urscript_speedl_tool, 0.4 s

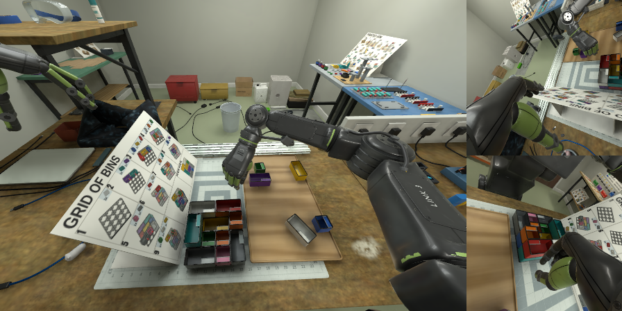R 22 428 307, -2 100 -2, -57 -2 -82, 4, tips 15 33 124, 15 60 126, 7 43 74, -10 40 66, -22 39 60. L -349 152 278, 0 100 0, -69 0 -72, 96, tips 15 12 123, 21 -106 124, 4 -106 125, -13 -107 122, -28 -104 102. Base. Camera 540, 0 69 72, 100 0 0

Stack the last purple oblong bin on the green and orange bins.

speedl(in_tool([0.060, -0.185, 0.065, 0.02, -0.01, -1.03]), a=5) # right
rq_move(246) # right
set_thumb([0.000, 0.000, 0.000]) # right
set_index([0.000, 0.000, 0.000]) # right
set_middle([0.000, 0.000, 0.000]) # right
set_ring([0.000, 0.000, 0.000]) # right
set_little([0.000, 0.000, 0.000]) # right
speedl(in_tool([0.000, 0.000, 0.000, 0.00, 0.00, 0.00]), a=5) # left
rq_move(0) # left
set_thumb([0.000, 0.000, 0.000]) # left
set_index([0.000, 0.000, 0.000]) # left
set_middle([0.000, 0.000, 0.000]) # left
set_ring([0.000, 0.000, 0.000]) # left
set_little([0.000, 0.000, 0.000]) # left
set_base([0.000, 0.000, 0.000])
